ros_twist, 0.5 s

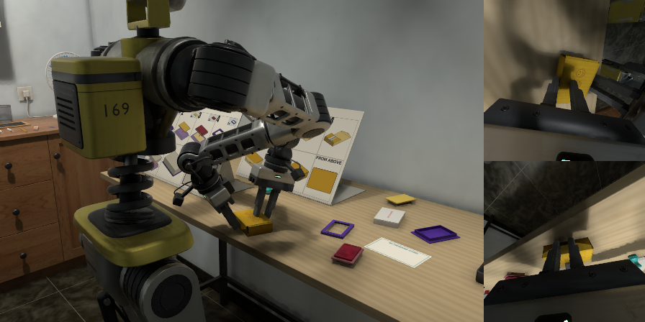R 258 29 24, 47 -14 -87, 28 96 0, 16. L 335 5 38, -28 9 -96, -91 28 30, 22. Base. Camera -330 -755 461, 60 76 -27, 78 -62 -1

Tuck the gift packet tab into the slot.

right_twist: {linear: {x: 0.007, y: -0.002, z: -0.001}, angular: {x: 0.00, y: 0.00, z: 0.00}}
right_gripper: {position: 0.016}
left_twist: {linear: {x: 0.000, y: 0.000, z: 0.000}, angular: {x: 0.00, y: 0.00, z: 0.00}}
left_gripper: {position: 0.021}
cmd_vel: {linear: {x: 0.000, y: 0.000}, angular: {z: 0.000}}
